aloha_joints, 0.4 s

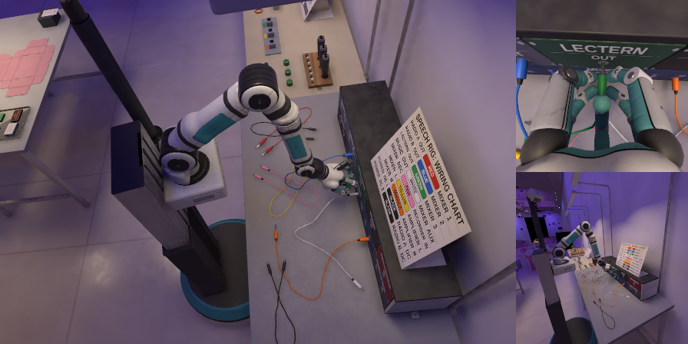R joints 10 46 123 -3 -32 145, 617 -90 983, 67 -9 -74, -67 -51 -54, 24, tips 0 -25 147, 24 -8 147, 8 11 145, 12 -17 93, -13 -6 145. Torso joints 876. Base. Camera 263 -729 2225, 2 54 -84, 96 -23 -13
[0.173, 0.803, 2.152, -0.054, -0.550, 2.523, 0.15, 0.000, -0.025, 0.147, 0.024, -0.008, 0.147, 0.008, 0.011, 0.145, 0.012, -0.017, 0.093, -0.013, -0.006, 0.145, 0.876, 0.000, 0.000, 0.000]

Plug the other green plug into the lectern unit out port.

[0.175, 0.806, 2.132, -0.058, -0.533, 2.525, 0.05, 0.000, -0.025, 0.147, 0.023, -0.008, 0.147, 0.002, 0.006, 0.141, 0.012, -0.017, 0.093, -0.006, -0.001, 0.141, 0.876, 0.000, 0.000, 0.000]
